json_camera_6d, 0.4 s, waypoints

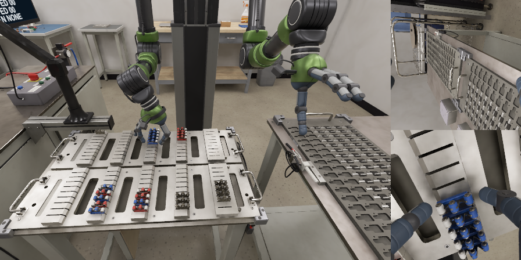R -164 36 720, -17 78 60, -97 -24 4, 70, tips 0 -34 145, 12 33 149, -12 74 147. L 268 -33 395, 5 91 -42, -5 42 91, 126, tips 0 75 145, 12 -74 147, -12 -74 147. Base. Camera 512, 2 -80 -61
{"right": {"position": [-0.164, 0.036, 0.720], "rotation": [-0.181, 0.578, -0.795, -0.969, -0.242, 0.044], "gripper": 0.070, "thumb": [0.000, -0.034, 0.145], "index": [0.012, 0.033, 0.149], "middle": [-0.012, 0.074, 0.147]}, "left": {"position": [0.268, -0.033, 0.395], "rotation": [-0.998, 0.024, -0.064, -0.048, 0.420, 0.906], "gripper": 0.126, "thumb": [0.000, 0.075, 0.145], "index": [0.012, -0.074, 0.147], "middle": [-0.012, -0.074, 0.147]}, "base": [0.000, 0.000, 0.000]}

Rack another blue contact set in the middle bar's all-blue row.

{"right": {"position": [-0.164, 0.031, 0.717], "rotation": [-0.181, 0.578, -0.795, -0.969, -0.242, 0.044], "gripper": 0.069, "thumb": [0.000, -0.034, 0.146], "index": [0.012, 0.031, 0.147], "middle": [-0.012, 0.074, 0.147]}, "left": {"position": [0.268, -0.033, 0.395], "rotation": [-0.998, 0.024, -0.064, -0.048, 0.420, 0.906], "gripper": 0.126, "thumb": [0.000, 0.075, 0.145], "index": [0.012, -0.074, 0.147], "middle": [-0.012, -0.074, 0.147]}, "base": [0.000, 0.000, 0.000]}
